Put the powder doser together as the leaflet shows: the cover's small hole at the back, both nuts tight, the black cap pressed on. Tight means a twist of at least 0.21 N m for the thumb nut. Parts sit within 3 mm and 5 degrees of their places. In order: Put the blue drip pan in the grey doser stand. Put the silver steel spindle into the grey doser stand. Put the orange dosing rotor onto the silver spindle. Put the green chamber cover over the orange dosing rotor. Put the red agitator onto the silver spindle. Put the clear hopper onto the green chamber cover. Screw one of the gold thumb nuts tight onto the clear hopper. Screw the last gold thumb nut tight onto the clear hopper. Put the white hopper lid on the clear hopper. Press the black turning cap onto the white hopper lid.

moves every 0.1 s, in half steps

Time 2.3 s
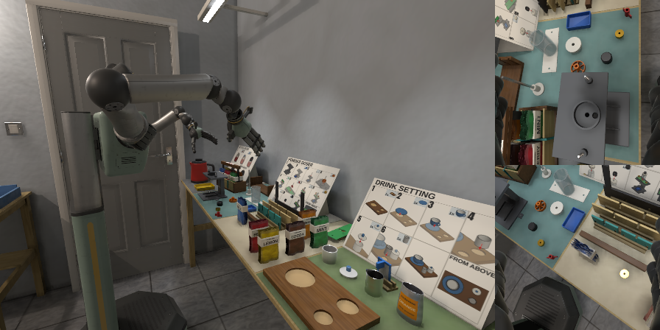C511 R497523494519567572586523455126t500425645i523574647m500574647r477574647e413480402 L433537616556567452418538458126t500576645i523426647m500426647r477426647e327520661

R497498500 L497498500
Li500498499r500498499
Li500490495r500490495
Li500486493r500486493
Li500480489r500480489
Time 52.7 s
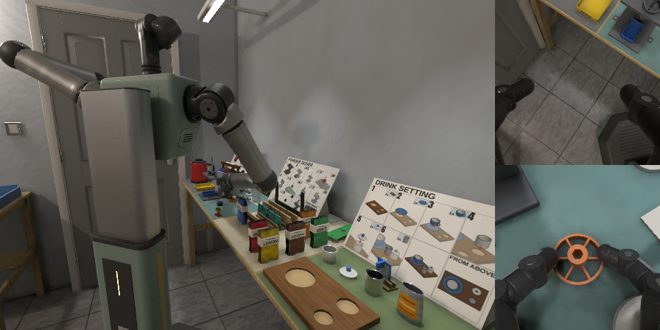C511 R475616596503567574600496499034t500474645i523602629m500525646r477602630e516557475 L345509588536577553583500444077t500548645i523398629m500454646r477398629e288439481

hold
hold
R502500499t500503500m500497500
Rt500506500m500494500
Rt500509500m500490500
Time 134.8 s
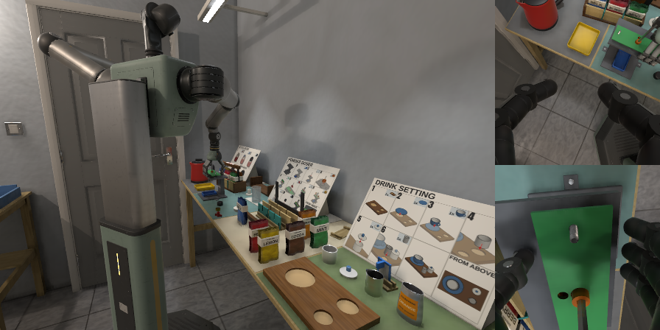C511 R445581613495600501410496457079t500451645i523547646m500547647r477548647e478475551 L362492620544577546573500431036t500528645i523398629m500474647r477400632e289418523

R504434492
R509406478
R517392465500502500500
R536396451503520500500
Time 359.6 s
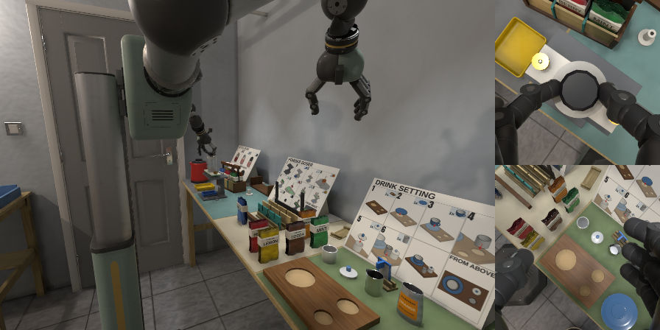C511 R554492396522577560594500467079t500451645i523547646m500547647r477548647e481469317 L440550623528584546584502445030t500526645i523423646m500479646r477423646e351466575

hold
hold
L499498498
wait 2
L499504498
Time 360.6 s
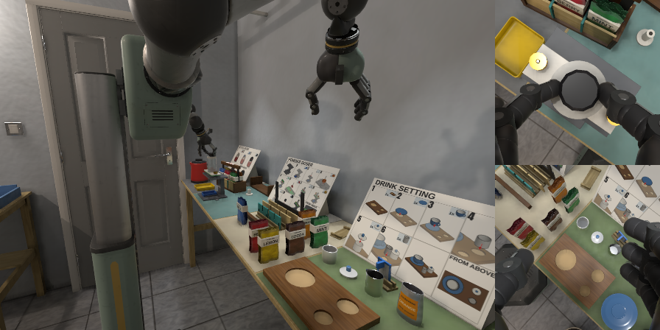C511 R554492396522577560594500467079t500451645i523547646m500547647r477548647e481469317 L441551623528584546584502445030t500526645i523423646m500479646r477423646e351466575

L496512498t500483494m500526489
Lt500481493m500529487
Lt500478492m500533484
Lt500476491m500536482
Lt500475490m500537480
hold
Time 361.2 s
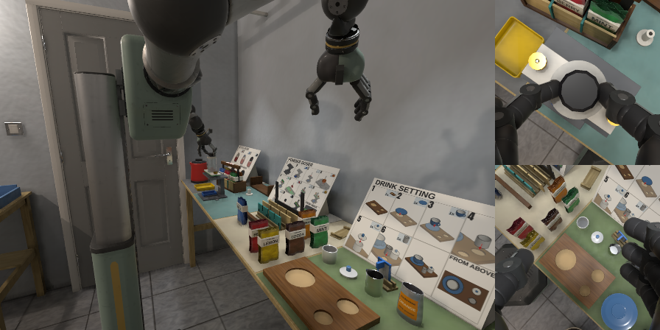C511 R554492396522577560594500467079t500451645i523547646m500547647r477548647e481469317 L441551623529584546584501445028t500525644i523422645m500479646r477422645e351466575

L497504500
L497500500
L497496500
L497492500
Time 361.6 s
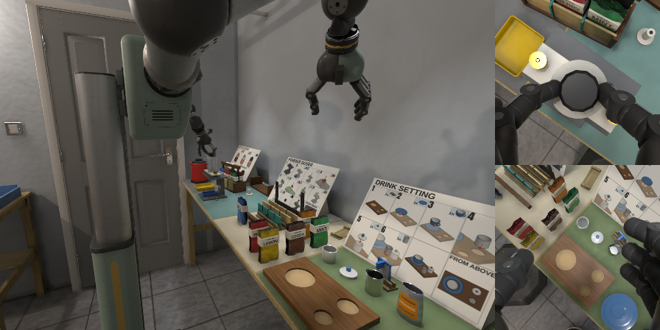C511 R554492396521577560594500467079t500451645i523547646m500547647r477548647e481469317 L441551623528585545584502445028t500525644i523422645m500479646r477422645e351466575

Lt500478492i500501501m500534484r500501501
Lt500484495i500502501m500526490r500502501
Lt500489497m500518494r500503501
Lr500501500
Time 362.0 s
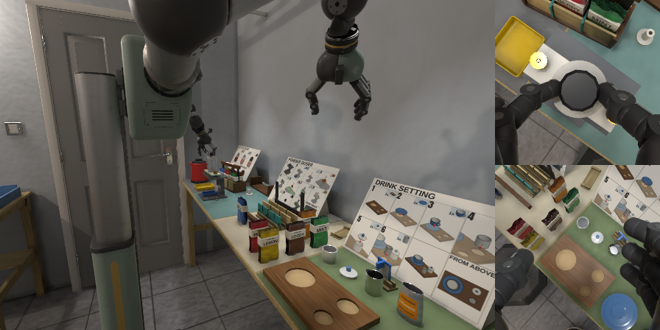C511 R554492396522577560594500467079t500451645i523547646m500547647r477548647e481469317 L441550623528584546584502445029t500525644i523424645m500479646r477424646e350466575

L498496501t500489497i500499500
L498488501r500498500
L499480498
L498476497e495506496
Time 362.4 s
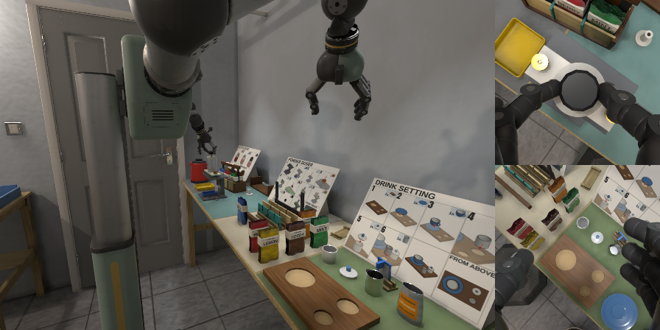C511 R554492396522577560594500467079t500451645i523547646m500547647r477548647e481469317 L441548623528584546584502445029t500526644i523423645m500479646r477422645e350466575

L499476498
L497486500
hold
L499498498
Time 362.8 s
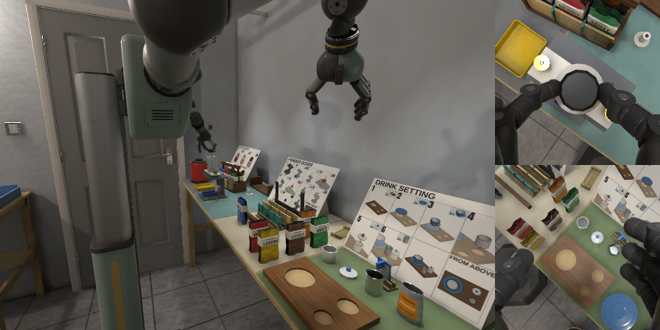C511 R554492396522577560594500467079t500451645i523547646m500547647r477548647e481469317 L441545623528584546584502445029t500526644i523423645m500479646r477423646e350466575

hold
L499500498t500488496m500520492r500499499
L497508500t500487496m500521492
L497516500r500500499
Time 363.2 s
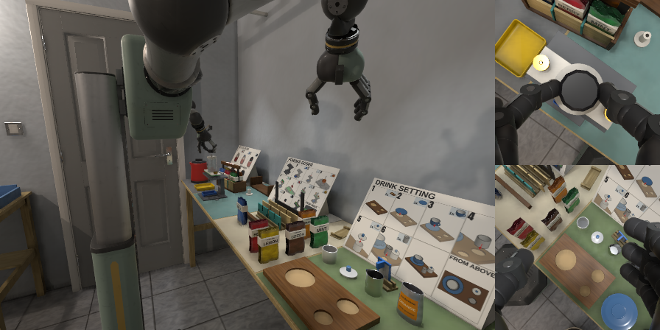C511 R554492396521577560594500467079t500451645i523547646m500547647r477548647e481469317 L441546623528585546584502445029t500526644i523423645m500479646r477422645e350466575

L499516498
L499512498
L497512500
L497510500
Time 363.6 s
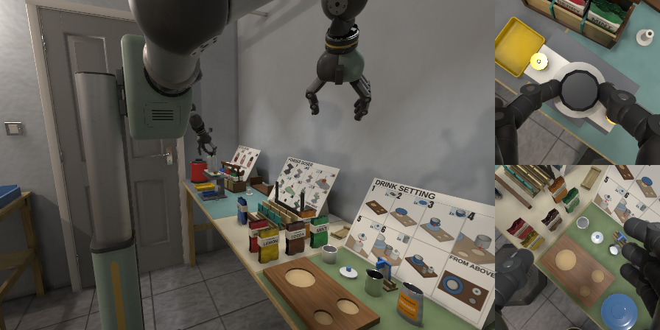C511 R554492396522577560594500467079t500451645i523547646m500547647r477548647e481469317 L441549623528585545584502445029t500526644i523423645m500479646r477423645e350466575

hold
L499500498
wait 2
L499502498
L499508498
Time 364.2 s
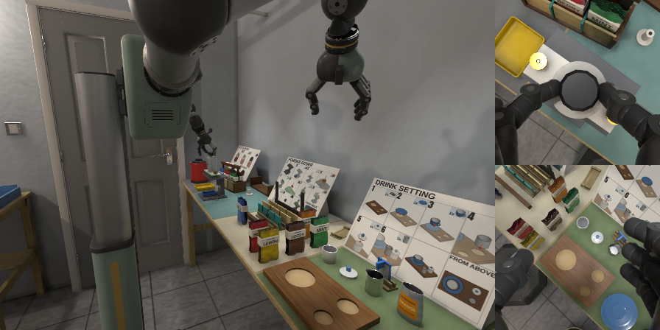C511 R554492396522577560594500467079t500451645i523547646m500547647r477548647e481469317 L441550623528584546584502445029t500526644i523423645m500479646r477423645e351466575

L497510500
L496510498
L496514498t500484495m500525489
L496516498t500481494m500529487
